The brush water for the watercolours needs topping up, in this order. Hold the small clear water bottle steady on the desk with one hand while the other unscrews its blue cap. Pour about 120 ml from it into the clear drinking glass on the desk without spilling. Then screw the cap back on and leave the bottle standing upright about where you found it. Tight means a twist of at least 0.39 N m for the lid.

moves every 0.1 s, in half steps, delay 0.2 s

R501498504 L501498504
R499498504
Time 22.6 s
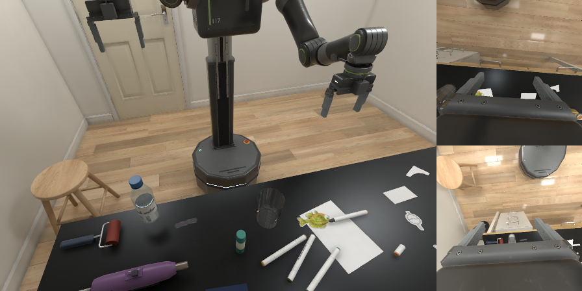C540 R424548425500600500598500521110e397456484 L597598400500600500598500521110e591570468

R496494501498502501500
R491488493494508500500
R486482486491512499500
R480476479489516498500
R473472471484522497500
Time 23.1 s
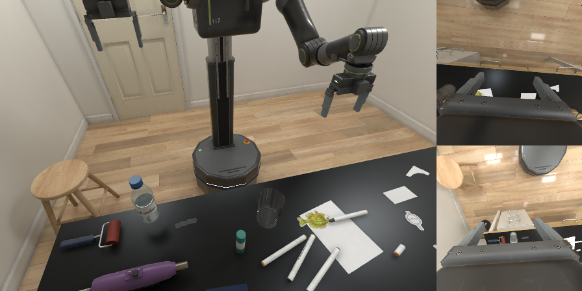C540 R423546423500600496599500516110e395458485 L597598400500600500598500521110e591570468

R467468465482528496500
R461462461479532495500
R456460458478538493500
R451460456475544490500
R445460453474548488500
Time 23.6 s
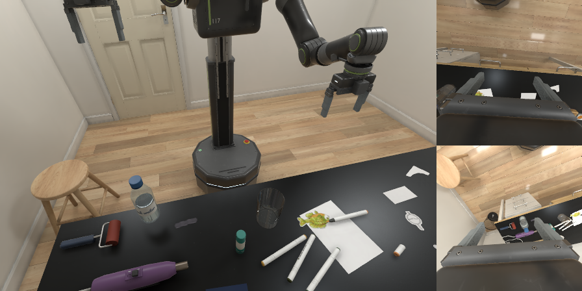C540 R413537412502598479599496488110e383469490 L597597400500600500598500521110e591569468

R440462451475554483500
R438466450476558479500
R438474450476562474500e469590479
R442482450479564469500e475598466
R450490450482566466500e487604456
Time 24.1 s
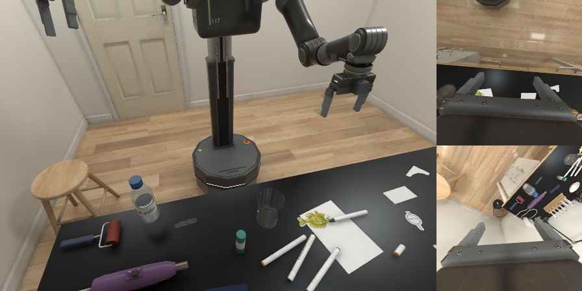C540 R396528396501590456578471444110e372491489 L597597400500600500598500521110e591569468

R460500446485570463500e500610439
R475508441489570457500
R490514436492568454500
R505518430497566455500
R520522425501564455500
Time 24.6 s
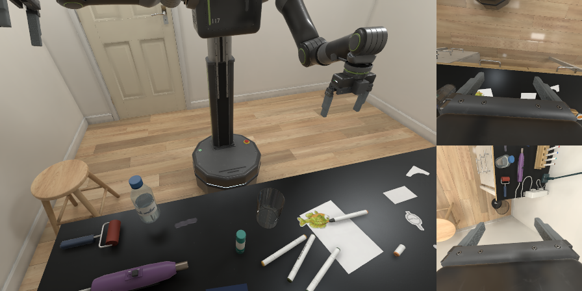C540 R386529380502583445513445417110e373517474 L597597400500600500598500521110e592569468

R534526422505562454500
R546530420509558454500
R559534422513552459500
R568538427516544467500
R574538438518534473500
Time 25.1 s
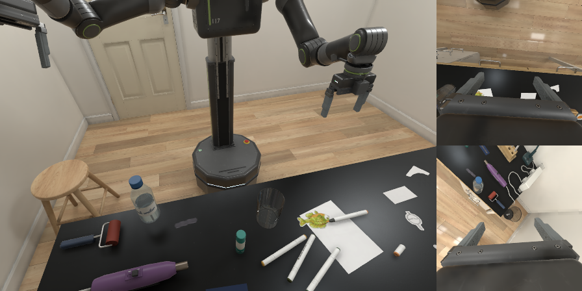C540 R395537357508586449445461426110e394531446 L597598400500600500598500521110e592570468

R578536451520528478500
R582532463520524484500
R584528473519518489500
R582524480518514491500
R580520487517512494500
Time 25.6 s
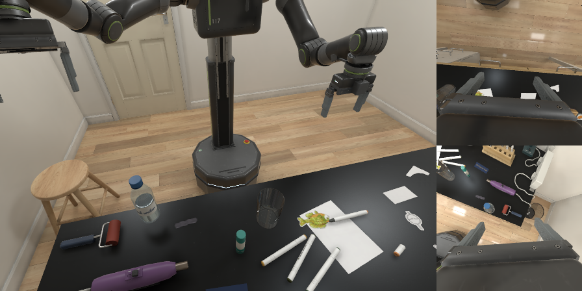C540 R418548342514593465421490440110e417528430 L597598400500600500598500521110e591570468

R575516495516510497500
R566512500515508499500
R556508504511506502500
R547504507509504501500
R535502509506504500500
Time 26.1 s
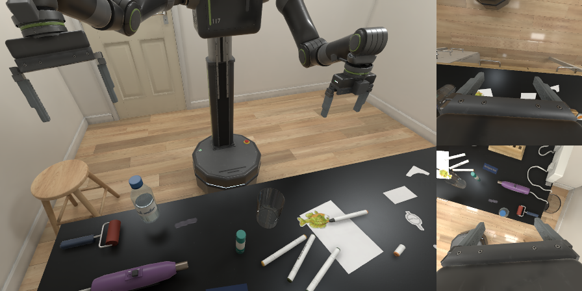C540 R435552340514596476416498445110e433522423 L597598400500600500598500521110e591570468

R522500507504502501500
R511500507
hold
hold
hold
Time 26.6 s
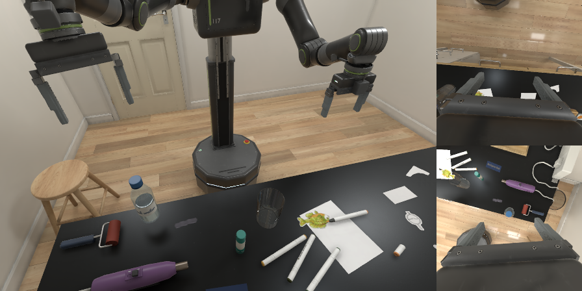C540 R440553340513597480415500447110e438520422 L597598400500600500598500521110e591570468

hold
R502496512498500501460 L483496495495494504500
R503494516498500501460 L461492486491486510500
R501496515500500500460 L434488476483476519500
R501498508 L417484470478464529500
L415482468478458535500
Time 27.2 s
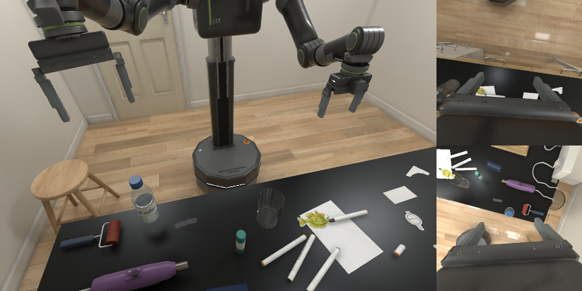C540 R440553341513597479415500447110e436523423 L589596396493599492595509531110e589571468

R505498507500500500464 L419482469482456540500
L424484472486456543500
L427484473489456546500
L431482473493458547500
R500498506 L434482476496460548500
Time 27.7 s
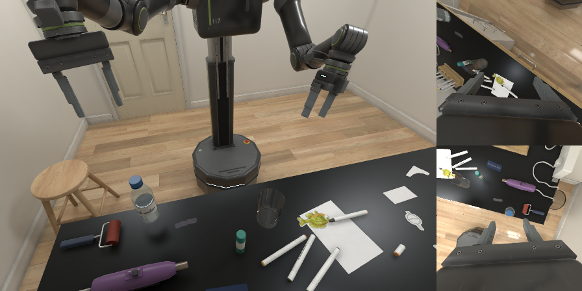C540 R440553341513597480415500447060e437523423 L567592387465588469564547561110e583575471

L437482478498460549500
L439482477503462552500
L440482479506464553500
L440482479508466552500
L440482479510468552500
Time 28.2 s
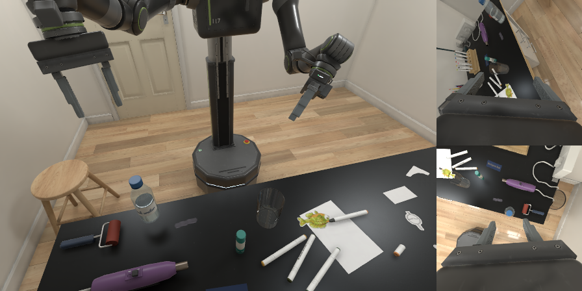C540 R440553341513597480415500447060e437523423 L549587380442567453510563577110e578580474

L439482477512468553500
L437480478513470555500
L437480478515472554500
L434482476517474553500
L429482474517476555500
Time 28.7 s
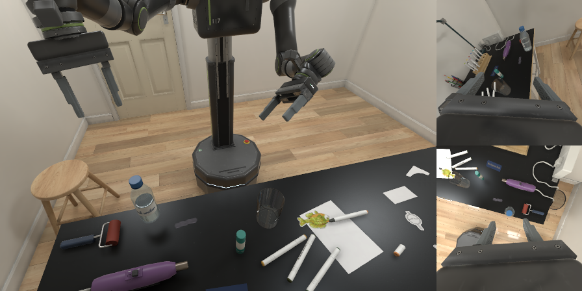C540 R440553341513597480415500447060e437523423 L531583373431541441458544580110e568583476

L425480473519478553500
L425480473517480549500
L438484480513486536500
L457488487508490523500
R505496507 L480492497504496511500
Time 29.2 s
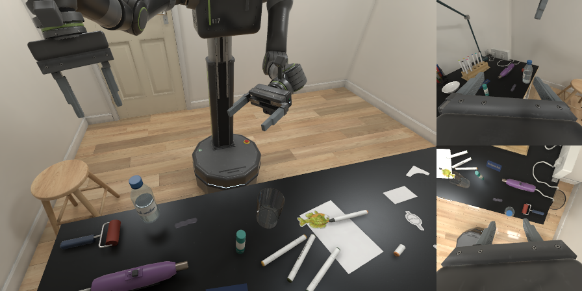C540 R440553341513597480415500447060e437523422 L511579366429519432432505573110e555581476

hold
hold
L501496504
hold
hold
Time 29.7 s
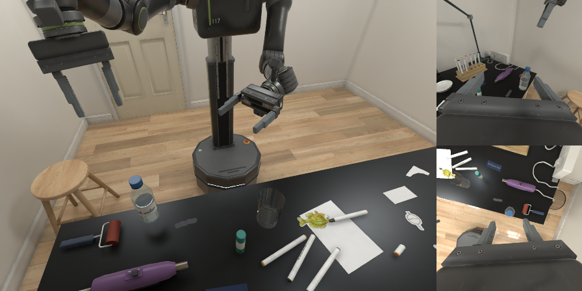C540 R440553341513597480415500447060e437522422 L509578365429517431430500572110e553580475

hold
L502496506
L503494508
hold
hold
hold
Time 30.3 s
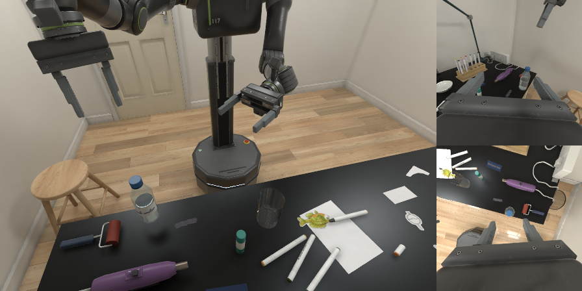C540 R440553341513597480415500447060e437522422 L508577365429517431430500572110e553581476

R502502506 L501500504
R503510508e506506498 L501510504e502508493
R503522508e506520498 L501522504e502522493
R502534506e506530498 L501534502e502532493
R502542506e506534498 L501542502e502536495
R502552506e504542499 L501550504e503540497
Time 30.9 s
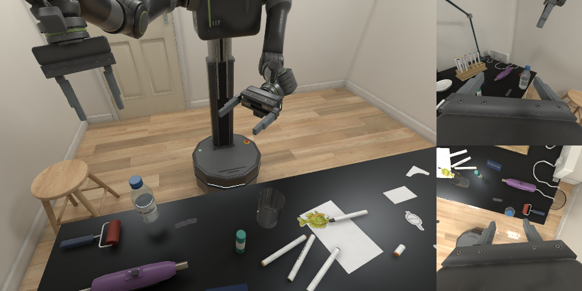C540 R440557341513597480415500447060e437528423 L508581365429517431430500572110e553586475

R502548506e504542499 L501548504e503540497
R502544506e506538498 L501544504e502538495
R503540508e506536498 L501540504e502538495
R503540508e506536498 L501540504e502538495
R502542506e506536498 L501542504e502538495
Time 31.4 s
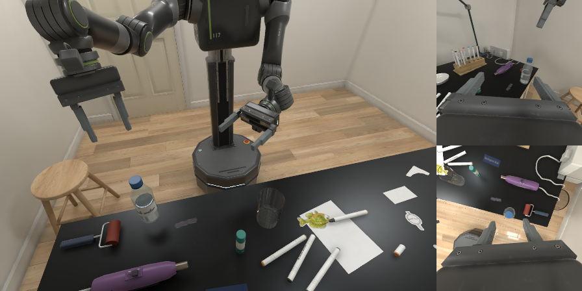C540 R440570341513597480415500447060e437541423 L508595365429517431430500572110e553598476

R502542506e506534498 L501542504e502538495
R502538506e506534498 L501538504e502538495
R502538506e506534498 L501538504e502538495
R500540506e506534498 L501540504e502538495
R500540506e506534498 L501540502e502538495
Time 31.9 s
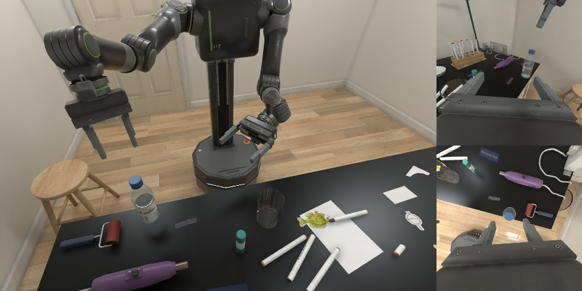C540 R440582341513597480415500447060e437553423 L508607365429517431430500572110e553610476

R502540506e506536498 L501540502e502538495
R502538506e506534498 L501538504e502538495
R502528506e508528497 L501528504e502536495
R502516506e508514497 L501516504e502524493
L501504504
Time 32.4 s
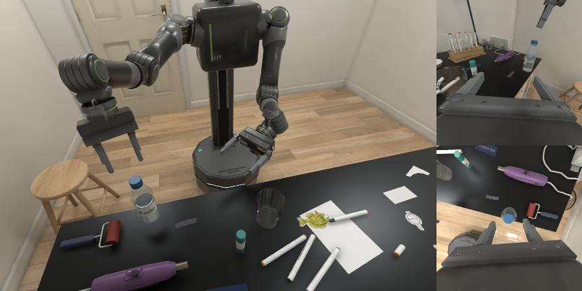C540 R440594341513597480415500447060e437564423 L508618365429517431430500572110e553622476

hold
hold
hold
hold
R504510505498500501488
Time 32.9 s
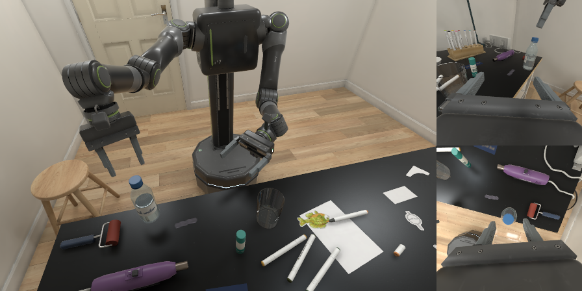C540 R440595341513597480415500447060e437565422 L508620365429517431430500572110e553623475

R508522504
R508538504
R508548506
R506544504
R503532503
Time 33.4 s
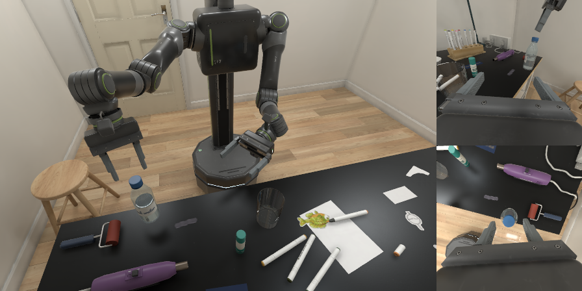C540 R441602341513597479415500447060e437571423 L508620365429517431430500572110e553623475

R502520506
R502510506
R502502506
hold
hold
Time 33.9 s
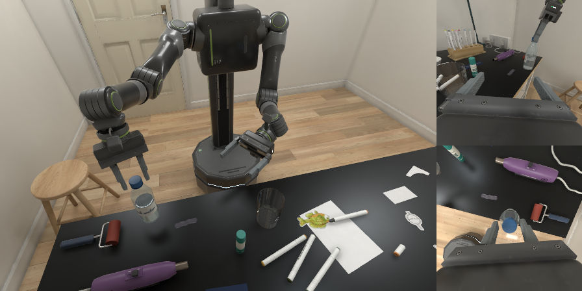C540 R441609341513597479415500447048e437574424 L508620365429517431430500572110e553623475

R502498506500500500477
hold
hold
hold
hold
hold
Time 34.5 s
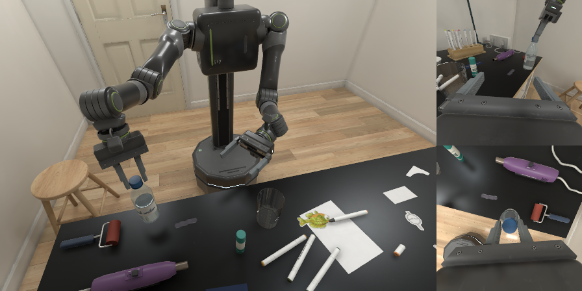C540 R441609341513597479415500447031e437574424 L508620365429517431430500572110e553623475

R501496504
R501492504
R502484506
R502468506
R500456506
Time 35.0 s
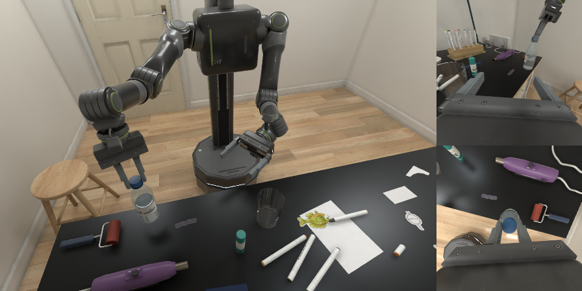C540 R441608341513597479415500447030e437573424 L508620365429517431430500572110e553623475

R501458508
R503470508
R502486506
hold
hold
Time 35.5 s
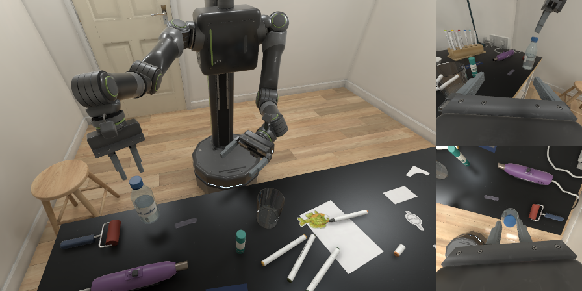C540 R442600341513597479415500447032e437569423 L508620365429517431430500572110e553623475

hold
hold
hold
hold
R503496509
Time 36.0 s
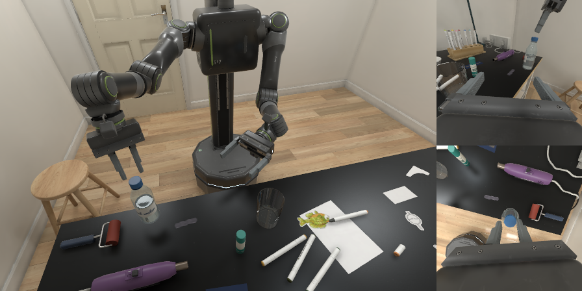C540 R441600341513597479415500447027e437569423 L508620365429517431430500572110e553623475

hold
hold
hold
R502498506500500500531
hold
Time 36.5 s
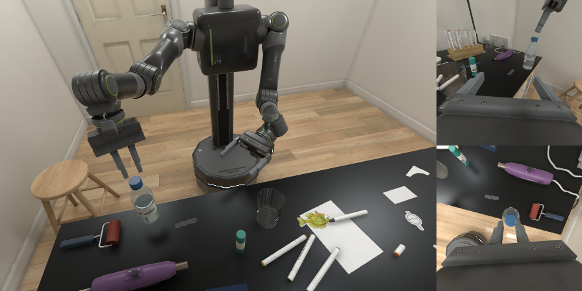C540 R442600342513597479415500447025e437570423 L508620365429517431430500572110e553623475

hold
hold
hold
hold
hold
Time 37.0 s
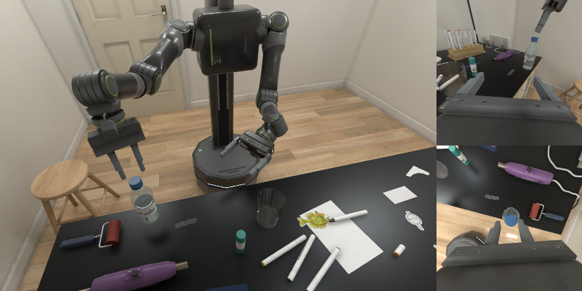C540 R442600342513597479415500447052e437570423 L508620365429517431430500572110e553623475

hold
R501502504500500500492
R501512502500498500500
R503524501
R503534503
R501532504
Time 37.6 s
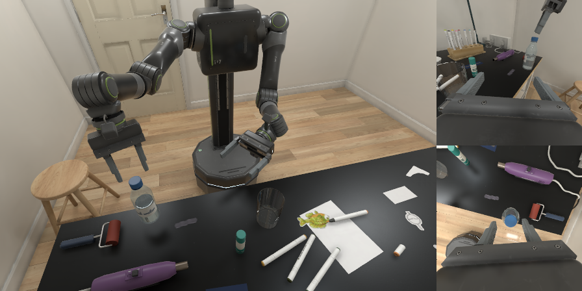C540 R442602341513597480416500446056e437570423 L508620365429517431430500572110e553623475

R501520504
R502508506
R502502506
hold
hold
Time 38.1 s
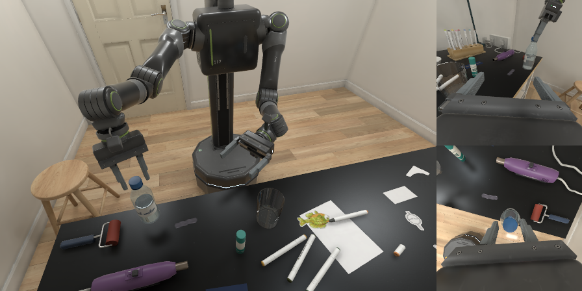C540 R442608341513597480416500446048e437573424 L508620365429517431430500572110e553623475

R502496506500500500477
hold
hold
hold
hold
hold
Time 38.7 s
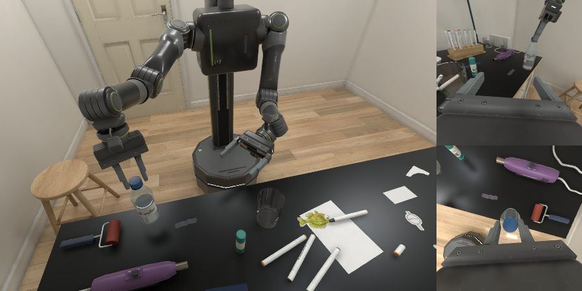C540 R442609341513597480416500446031e437573424 L508620365429517431430500572110e553623475

R502496506
R502490506
R502478506
R502462506498500501500
R502458506
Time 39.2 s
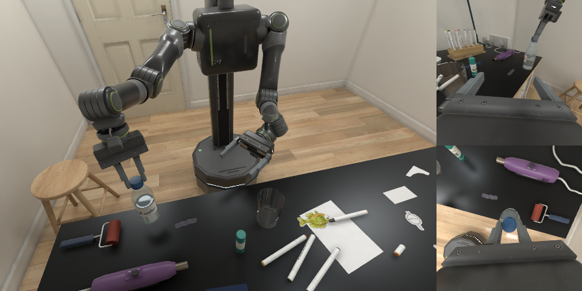C540 R442608341513597480416500446030e437572423 L508620365429517431430500572110e553623475

R502462506
R502472506
hold
hold
hold
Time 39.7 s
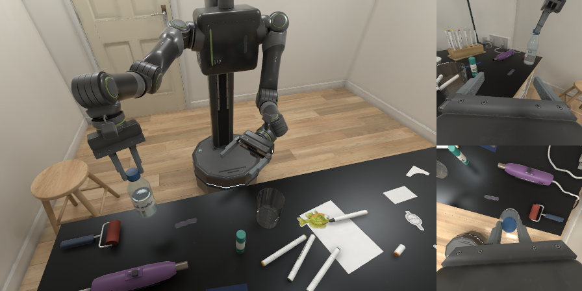C540 R442600341513597479416500446030e437568423 L508620365429517431430500572110e553623475

R514496510500498500500
R532496514500494500500
R560498519500488500500
R583500524500482500500
R604502529500474500500
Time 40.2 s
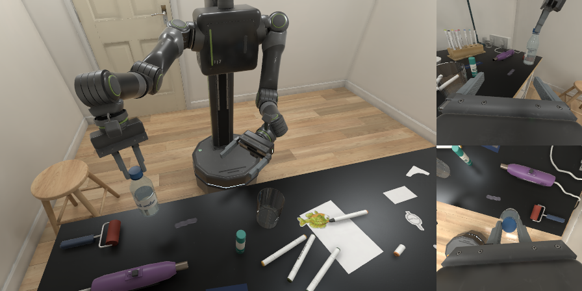C540 R446600342513597480418500443030e440571423 L508620365429517431430500572110e553623475

R617502531500468500500
R622504533500464500500
R622502533499464498500
R613504532499470498500
R601506528500476500500
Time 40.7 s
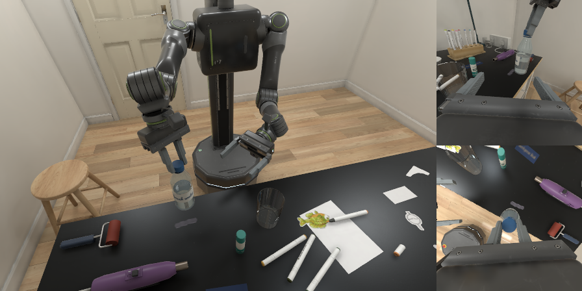C540 R476601349518597484437499423030e455579423 L508620365429517431430500572110e553623475

R571512520500484500500
R541518513500492500500
R516516509
R506510506
R501502504
